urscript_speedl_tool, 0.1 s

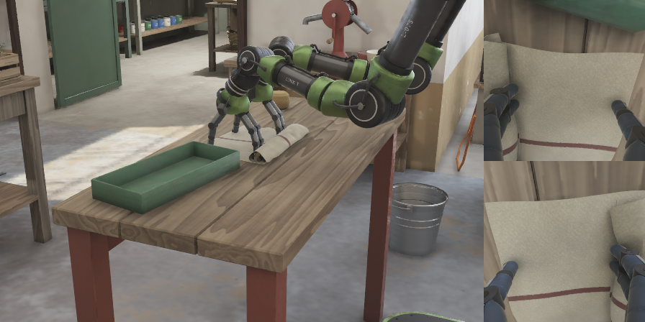R 43 494 1691, 2 100 -1, 90 -2 -43, 124, tips 0 -72 145, 12 68 147, -12 69 147. L -23 494 1557, 3 100 -2, -90 3 44, 124, tips 0 73 144, 12 -69 147, -12 -69 147. Base. Camera 511, 0 33 94, 100 1 0

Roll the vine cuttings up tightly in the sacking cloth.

speedl(in_tool([0.000, 0.000, 0.000, 0.00, 0.00, 0.00]), a=5) # right
rq_move(0) # right
set_thumb([0.000, -0.013, -0.002]) # right
set_index([0.000, 0.013, 0.000]) # right
set_middle([0.000, 0.010, 0.000]) # right
speedl(in_tool([0.003, -0.006, 0.006, 0.00, 0.00, 0.00]), a=5) # left
rq_move(0) # left
set_thumb([0.000, 0.000, 0.000]) # left
set_index([0.000, -0.014, 0.000]) # left
set_middle([0.000, -0.009, 0.000]) # left
set_base([0.000, 0.000, 0.00])
